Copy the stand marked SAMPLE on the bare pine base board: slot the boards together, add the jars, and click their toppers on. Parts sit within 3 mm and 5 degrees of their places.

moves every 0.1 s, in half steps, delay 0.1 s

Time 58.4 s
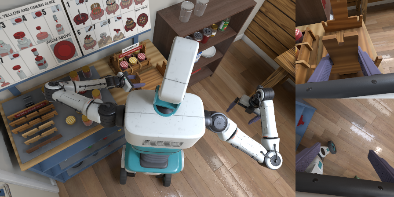C561 R652764370500600500585500447128e656728302 L509784439570555545554501416058e400719374

L498502500
L498502498
hold
L498504498
hold
L500506500
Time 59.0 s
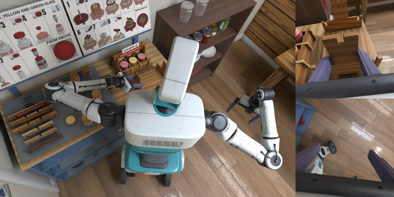C561 R652764370500600500585500447128e656728302 L508784439570555545554500416058e400719374

L500508500
L500512498
L500500500500500500500
hold
hold
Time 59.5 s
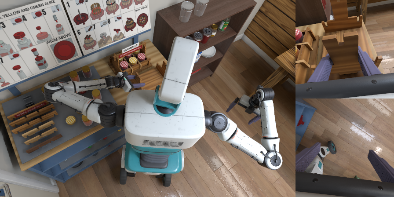C561 R652764370500600500585500447128e656728302 L508784439570555545554500416058e400719374

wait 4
L500500498
L498500498
hold
L498500500
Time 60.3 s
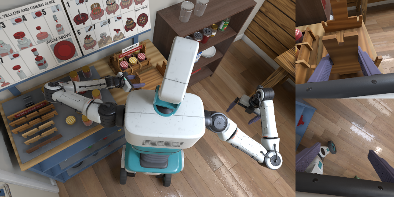C561 R652764370500600500585500447128e656728302 L508784439570555545554500416058e400719374

hold
L498500500498500502500
hold
L496500498
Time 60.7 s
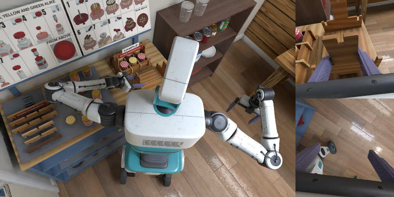C561 R652764370500600500585500447128e656728302 L508784439570555544553500415058e400719374

hold
hold
L498502498
hold
L498506500
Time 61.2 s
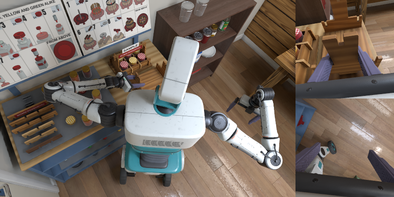C561 R652764370500600500585500447128e656728302 L508784439571555545553500415058e400719374

L500508500
L500510500
L500508500
L500508500500500500500
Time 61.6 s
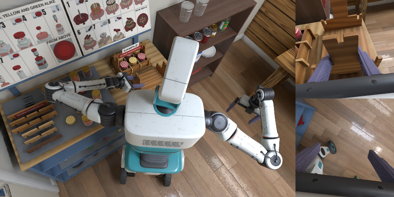C561 R652764370500600500585500447128e656728302 L508786439570556544553500415058e400719374

L500508500
L502508500
L502508500
L500508500
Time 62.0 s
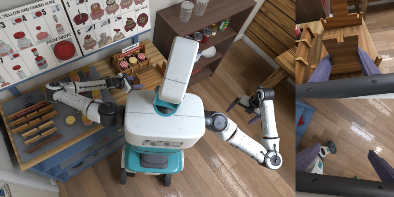C561 R652764370500600500585500447128e656728302 L508788439570556544553500415058e400721375

L500508500
L500510500
L500500500
hold
hold
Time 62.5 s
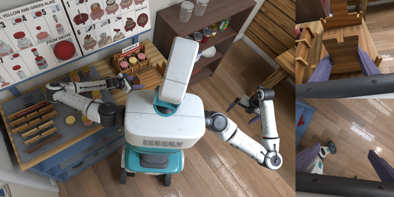C561 R652764370500600500585500447128e656728302 L508788439570556544553500415058e400721374

hold
hold
hold
L500500500500500500517
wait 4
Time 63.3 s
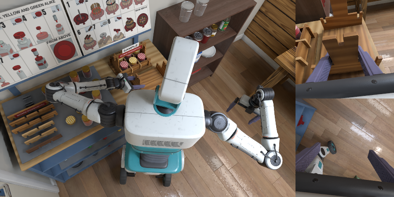C561 R652764370500600500585500447128e656728302 L508788439570556545553500415075e400721374

hold
L498498498500500500510
L483484488
L462470477500500500505
